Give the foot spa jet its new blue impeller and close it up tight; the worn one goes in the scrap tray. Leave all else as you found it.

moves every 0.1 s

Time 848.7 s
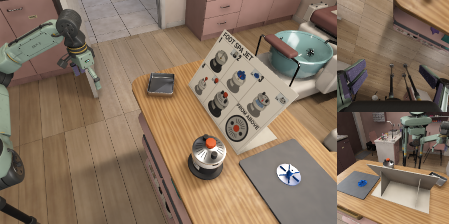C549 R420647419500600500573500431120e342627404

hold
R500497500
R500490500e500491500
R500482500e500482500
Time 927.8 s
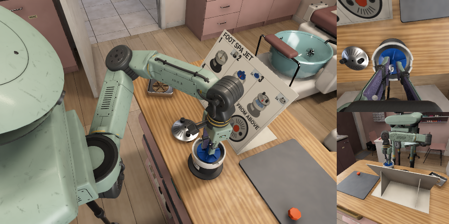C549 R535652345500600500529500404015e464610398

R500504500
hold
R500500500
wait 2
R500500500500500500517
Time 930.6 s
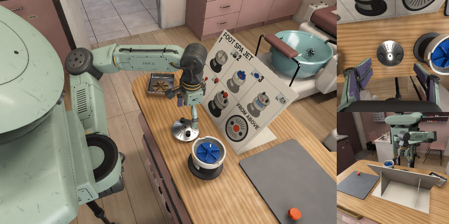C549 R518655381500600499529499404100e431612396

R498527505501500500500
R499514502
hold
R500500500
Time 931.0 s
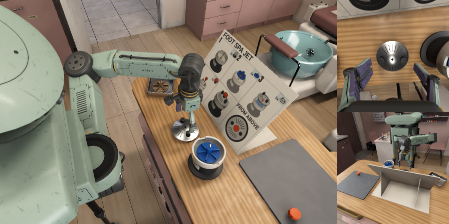C549 R518662382500600500529500404100e430615397

R500500500
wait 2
R500507500500500500496
R500514501
R500519501
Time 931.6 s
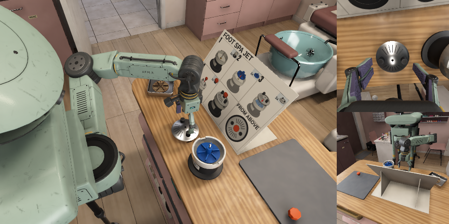C549 R518664382500600500529500404097e429616397

R500518500
R500517500
R500515500e500503500
R500510500e499501500
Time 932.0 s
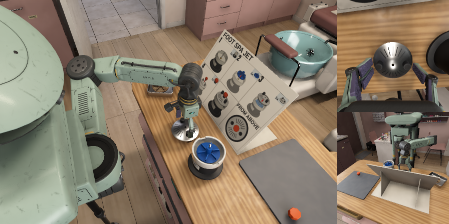C549 R518671382500600500529500404096e429619398

hold
hold
R500500500500500500480
hold
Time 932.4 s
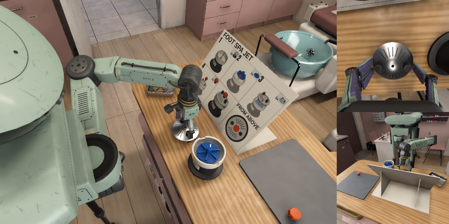C549 R518673382500600500529500404095e429619398

hold
hold
hold
hold
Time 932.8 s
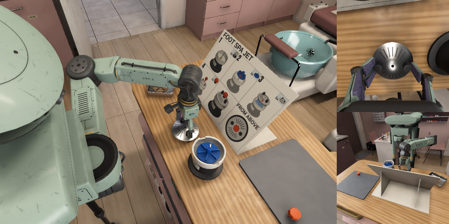C549 R518673382500600500529500404085e429619398

hold
hold
hold
hold
R500489500
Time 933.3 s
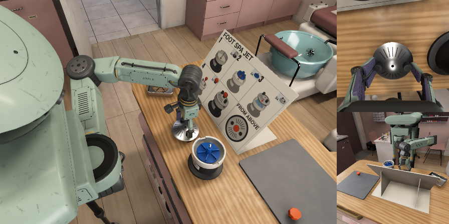C549 R518673382500600500529500404085e429619398

R500478499
R501470497
R502467495
R504461493e508477495
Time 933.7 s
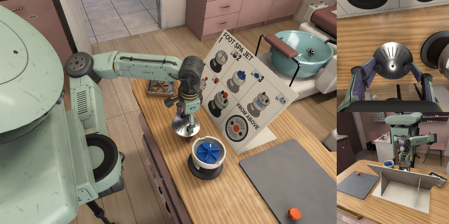C549 R518662381500600500529500404085e430615397

R505455489
R507451484
R509452478
R514460469e523471492
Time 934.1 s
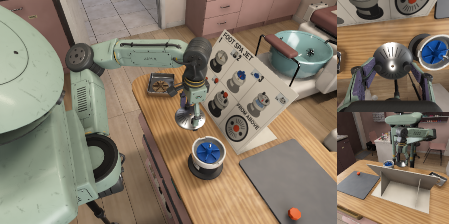C549 R521643375500600500529500404085e436604395

R518471460e532480496
R521484454e540491501
R521495453
R518501457
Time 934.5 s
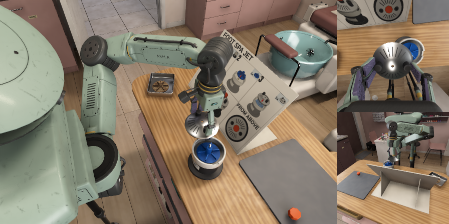C549 R529635358500600501529501404085e450598394

R514503465
R511506476e522502500
R508508484e521512504
R504506492e513512505
